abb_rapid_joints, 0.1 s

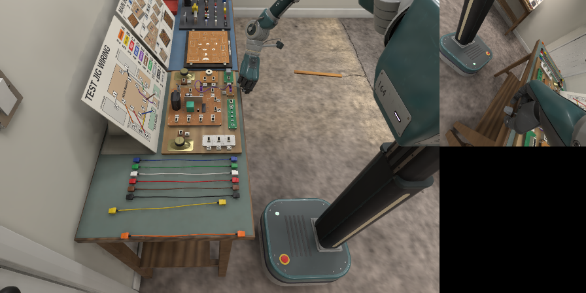R joints 64 85 -119 82 -27 41 35, 311 -461 788, 22 -9 -97, 1 100 -9, 16, tips 15 25 125, 15 69 125, 7 43 74, -10 40 66, -21 39 60. Torso joints 780. Base. Camera 455 369 1550, -3 -57 -82, -100 3 1
MoveAbsJ [64.3,85.3,-119.4,82.2,-27.4,41.4,34.5], vmax, fine, tool0;
g_MoveTo 16.2;
Set_thumb [14.6,24.8,124.5];
Set_index [15.3,68.7,125.2];
Set_middle [6.7,43.4,74.1];
Set_ring [-9.7,40.4,66.2];
Set_little [-21.0,39.0,59.6];
Set_torso [780.3];
Set_base [0.0,0.0,0.0];

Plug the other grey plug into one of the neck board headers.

MoveAbsJ [64.6,85.1,-119.5,82.1,-28.5,41.8,36.0], vmax, fine, tool0;
g_MoveTo 15.9;
Set_thumb [14.7,24.4,124.2];
Set_index [15.3,67.7,125.2];
Set_middle [6.6,43.2,74.1];
Set_ring [-9.7,40.4,65.4];
Set_little [-21.0,39.2,59.9];
Set_base [0.0,0.1,0.0];
